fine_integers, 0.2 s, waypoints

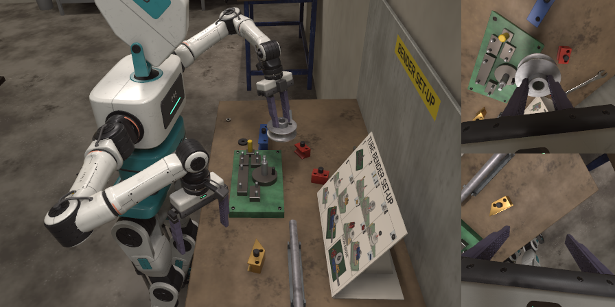R 331 -389 208, 0 0 -100, -63 -78 0, 128. L 467 189 195, 19 -15 -97, 65 76 0, 43. Base. Camera 602 -1100 1038, -20 77 -60, 98 21 -6
33064,-38863,20799,-29601,10513,24,12800,46667,18883,19538,10121,27277,-1187,4300,0,0,0

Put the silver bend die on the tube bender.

33030,-38893,20824,-29585,10507,15,12800,45053,13402,21138,11773,26655,-1519,3293,-2,-3,-2
